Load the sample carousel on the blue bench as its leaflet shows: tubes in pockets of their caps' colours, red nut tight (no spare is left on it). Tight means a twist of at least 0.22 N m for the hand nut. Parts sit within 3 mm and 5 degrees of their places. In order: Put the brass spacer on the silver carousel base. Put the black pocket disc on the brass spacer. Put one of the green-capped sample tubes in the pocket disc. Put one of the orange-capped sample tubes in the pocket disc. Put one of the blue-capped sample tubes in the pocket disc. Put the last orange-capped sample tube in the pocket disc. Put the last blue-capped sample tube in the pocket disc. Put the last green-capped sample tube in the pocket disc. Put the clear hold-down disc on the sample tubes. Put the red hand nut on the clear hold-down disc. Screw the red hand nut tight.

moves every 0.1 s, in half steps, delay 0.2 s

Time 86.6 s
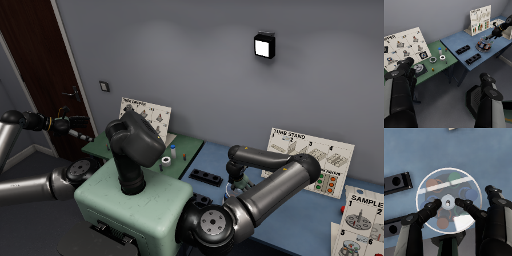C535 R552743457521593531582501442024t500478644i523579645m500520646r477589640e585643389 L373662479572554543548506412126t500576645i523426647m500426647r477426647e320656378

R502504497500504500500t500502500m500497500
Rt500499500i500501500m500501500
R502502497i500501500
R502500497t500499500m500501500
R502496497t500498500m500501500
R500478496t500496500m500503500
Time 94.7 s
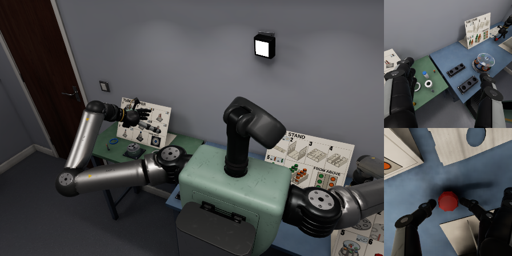C535 R683768442500600500576500435045t500467645i523602629m500530646r477598633e667655381 L446662493572554543547506412126t500576645i523426647m500426647r477426647e392655392

Rt500505500m500496500
R498498499t500505500m500496500
Rt500502500
Rt500504499i500495504m500491498r500501499
Ri500494505r500498502
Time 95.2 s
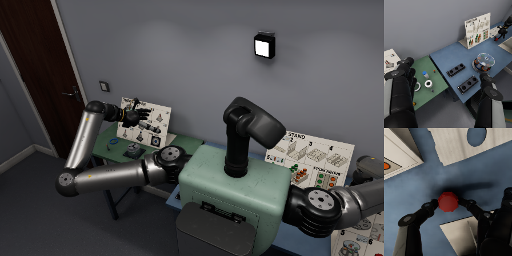C535 R683768442500600500576500435037t500473645i523602629m500527647r477598633e667655381 L446662493572554543547506412126t500576645i523426647m500426647r477426647e392655392

Rt500506498i500494505m500490497r500496503
R499496497500498500500i500494505m500491498r500496503
R499478497500492500500i500494505
R497454498500484500500i500493505r500496503
R484428500500472500500
R465416501500462500500
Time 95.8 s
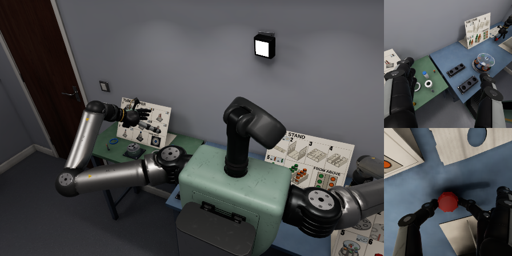C535 R683766442500600500578500437035t500473645i523594636m500526647r477593637e667654381 L446662493572554543547506412126t500576645i523426647m500426647r477426647e392655392

R435428505500458500500i500496502r500499500
R411450507498458499500
R397466511498458499500i500496502r500499500
R392476513499460502500i500496502r500496503
R388480511499462502500r500494503e489478528
